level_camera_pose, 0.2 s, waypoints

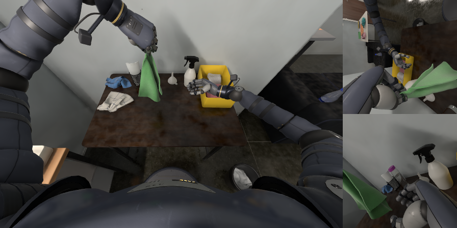R 103 442 436, -95 26 -20, -21 0 98, 34, tips 15 23 124, 21 72 125, 4 71 125, -13 72 122, -28 73 110. L -92 240 443, 4 78 63, -89 -26 38, 0, tips 17 -39 126, 21 -55 127, 3 -52 128, -13 -47 122, -28 -49 109. Base. Head 0 57. Camera 1301, 0 84 54, 100 0 0
R526610359405526480479500598034t500500500i500500500m500500500r500500500l500500500 L477560361504578563411474538000t500500500i500500500m500500500r500500500l500500500 B500500500 E500500

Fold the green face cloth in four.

R525610359405526480479500598034 L477560361498578563408474529000t500480493i498515495m501508496
